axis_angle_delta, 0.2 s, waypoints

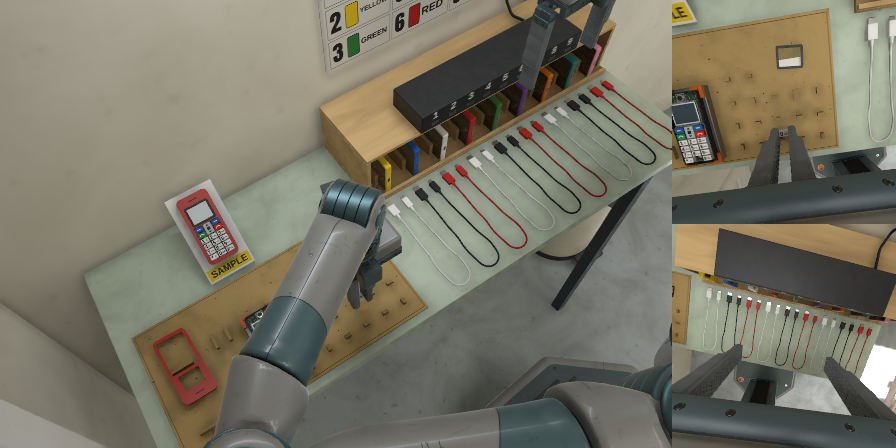R 514 -94 276, 0 0 -100, 0 -100 0, 128. L 475 342 54, 0 0 -100, -9 -100 0, 13. Base. Camera 155 559 904, 46 -27 -85, -60 -80 -7

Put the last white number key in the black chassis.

right position: 0.0 0.0 0.0; rotation: -0.65 -0.76 -0.02 0.1
left position: -0.8 7.9 0.1; rotation: 0.95 0.26 0.16 0.3; gripper: 1.0
base: 0.0 0.0 0.0
